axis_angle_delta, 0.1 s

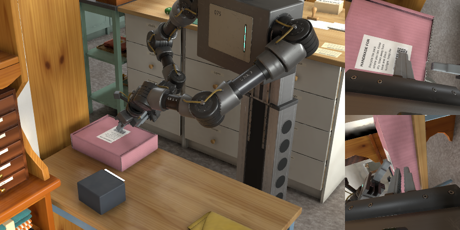R 355 -282 55, 92 22 -33, -32 -8 -94, 9. L 449 -259 79, 14 -59 -80, -97 -23 0, 0. Base. Camera 1426 1277 1109, -55 -68 -47, -78 63 0

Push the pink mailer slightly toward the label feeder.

right position: 0.1 -0.1 -0.7; rotation: -0.12 0.99 0.01 0.5; gripper: 0.9
left position: 0.0 0.0 -0.3; rotation: 0.84 0.53 -0.12 0.2
base: 0.0 0.0 0.0
